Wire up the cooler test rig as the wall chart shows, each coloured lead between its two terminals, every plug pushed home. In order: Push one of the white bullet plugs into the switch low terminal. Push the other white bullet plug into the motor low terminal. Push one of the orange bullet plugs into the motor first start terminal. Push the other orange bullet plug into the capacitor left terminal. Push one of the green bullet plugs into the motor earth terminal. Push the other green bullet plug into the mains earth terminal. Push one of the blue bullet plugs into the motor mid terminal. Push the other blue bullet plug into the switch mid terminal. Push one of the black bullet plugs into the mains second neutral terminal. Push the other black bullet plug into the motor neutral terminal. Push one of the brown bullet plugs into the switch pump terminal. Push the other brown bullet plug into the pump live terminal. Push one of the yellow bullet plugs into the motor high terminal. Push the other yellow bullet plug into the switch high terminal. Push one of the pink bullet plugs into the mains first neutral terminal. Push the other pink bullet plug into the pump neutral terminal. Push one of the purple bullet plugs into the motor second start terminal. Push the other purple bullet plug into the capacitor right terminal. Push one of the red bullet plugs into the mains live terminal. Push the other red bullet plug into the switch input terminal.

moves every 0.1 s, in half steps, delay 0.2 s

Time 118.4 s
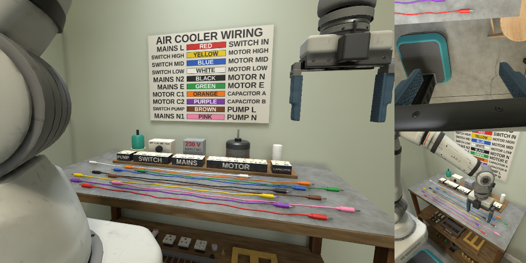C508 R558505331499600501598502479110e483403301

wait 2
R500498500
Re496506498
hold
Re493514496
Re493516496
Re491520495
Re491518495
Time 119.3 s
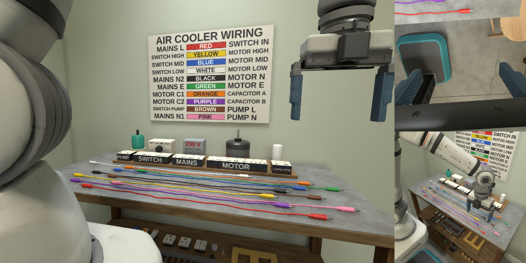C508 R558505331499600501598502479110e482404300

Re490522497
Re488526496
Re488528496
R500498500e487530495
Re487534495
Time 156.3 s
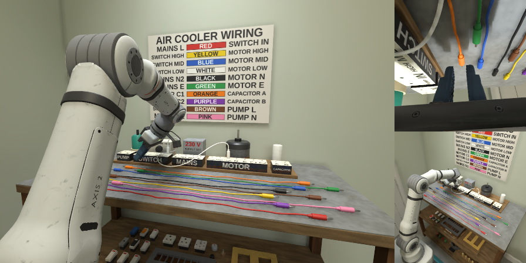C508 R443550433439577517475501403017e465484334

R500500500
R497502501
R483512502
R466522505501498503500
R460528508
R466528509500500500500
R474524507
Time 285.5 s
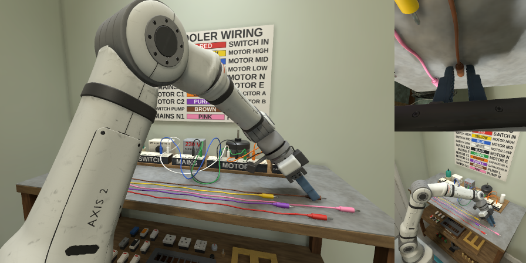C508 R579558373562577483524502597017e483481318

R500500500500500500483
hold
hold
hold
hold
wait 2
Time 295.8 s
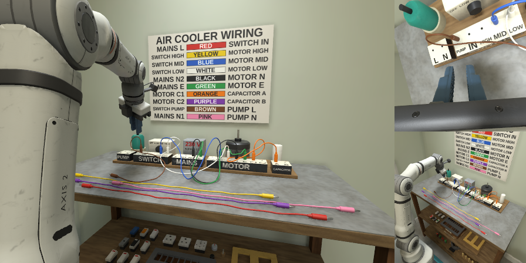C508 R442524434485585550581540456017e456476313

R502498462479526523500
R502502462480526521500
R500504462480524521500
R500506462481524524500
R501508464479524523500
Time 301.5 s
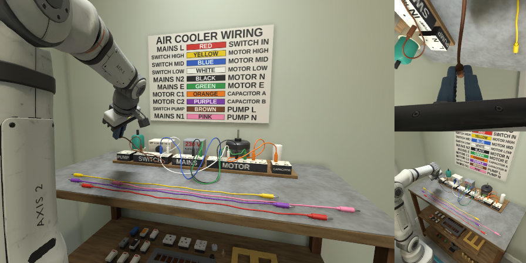C508 R430524423461571559453539421010e457474297

R494480554529500475500
R493492548523500469500
R494496542517498464500
R494498537511496463500
R494500533506496463500
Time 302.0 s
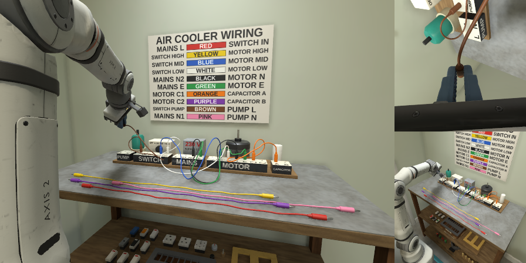C508 R428517436476562575466567434010e456474300

R493498526500496462500
R494498524496496461500
R495500522491496461500
R491500520490496463500
R490500519486498463500
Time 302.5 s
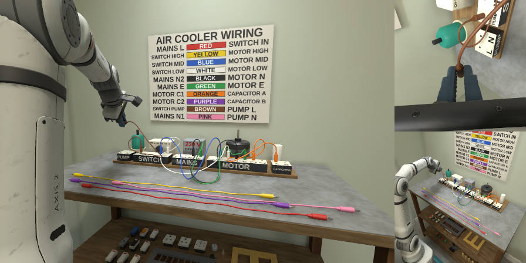C508 R426518444494566575494575434010e453475309

R491500520483498464500
R491500520480500465500
R491500520480500465500
R489500521480500465500
R491500522481498467500
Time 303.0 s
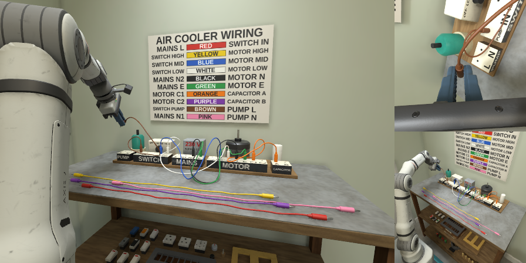C508 R424518449516574565517563424010e447479322

R491500520481494467500
R494500520481490467500
R494500520484486467500
R495500518486482467500
R496500516486482467500
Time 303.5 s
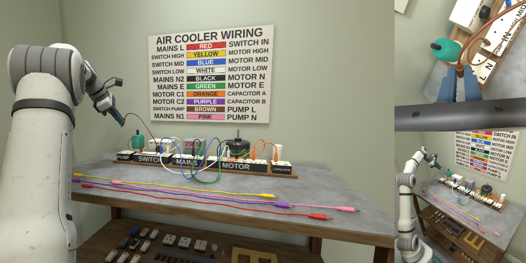C508 R422518454536577553538541417010e438488338

R497500514486482467500
R497500514487480468500
R498500512489478469500
R496506512493476471500
R497516510494472472500
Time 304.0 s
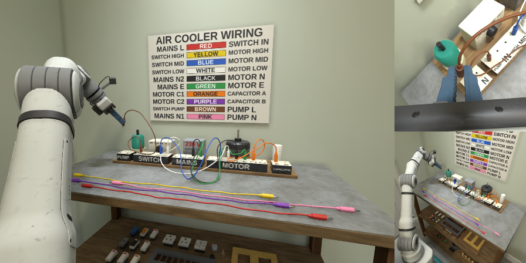C508 R421518458548571552560516422010e432494346

R499536506498468478500
R500558504499468486500
R500576500498476495500
R498582499498486499500
R499570497500494500500
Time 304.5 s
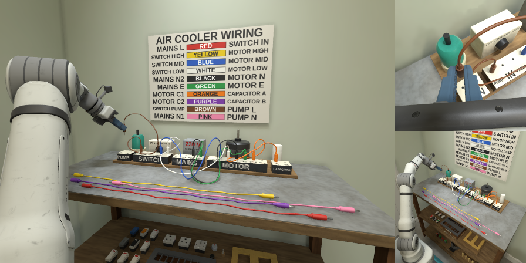C508 R421528460547563562580500439010e433491342

R501552498
R501528498
R500510500
hold
hold
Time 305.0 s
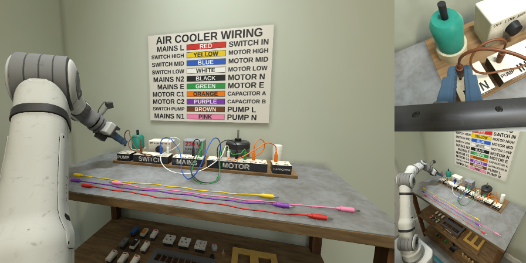C508 R421542460544564563582500443010e434490340

hold
hold
hold
hold
hold
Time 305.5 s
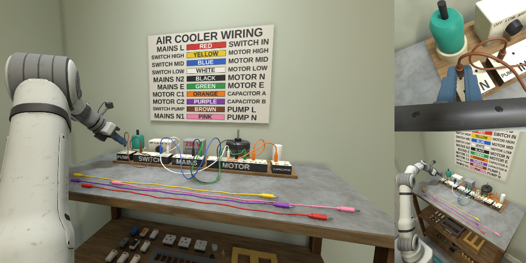C508 R420542460544564563582500443010e434490340

R499504502
R498508504
R498510504
R500510500
R500510500
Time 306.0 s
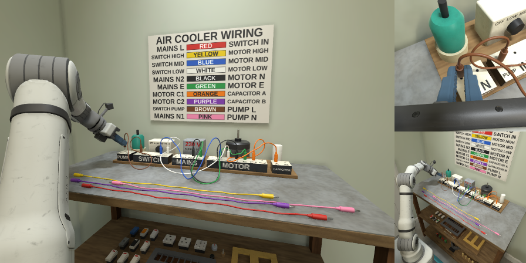C508 R420543460544564563582500443010e433490341

R500510500
R500510500
R500512500
R500516500
R500518500
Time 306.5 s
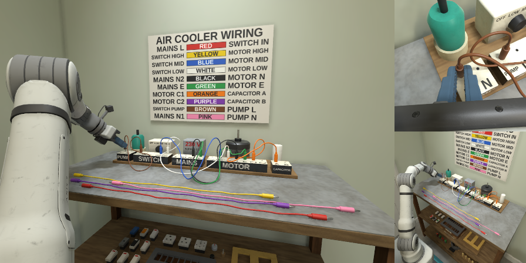C508 R420545460544563564582500443010e433491341

R500518500
R499520502
R499524502
R500524500
R500526500
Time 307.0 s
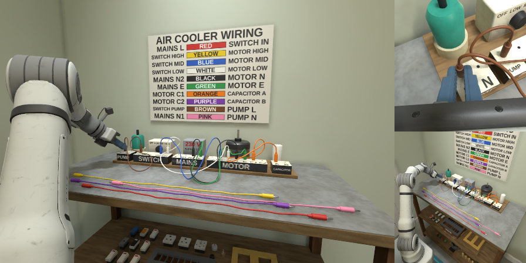C508 R420547460544563564582500443010e433491341

R499502502498500499500
R499502502496500503500
R499502502496500503500
hold
hold
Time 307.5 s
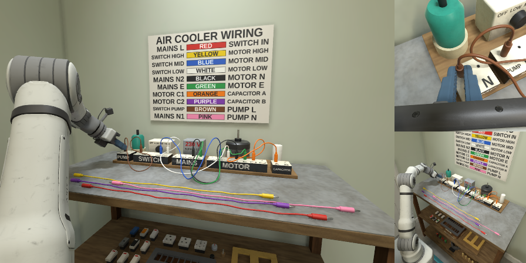C508 R420547460544563564582500443010e433491341

hold
R500500500499500502500
R500498500
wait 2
R500498500500500500515
R500498500500500500507
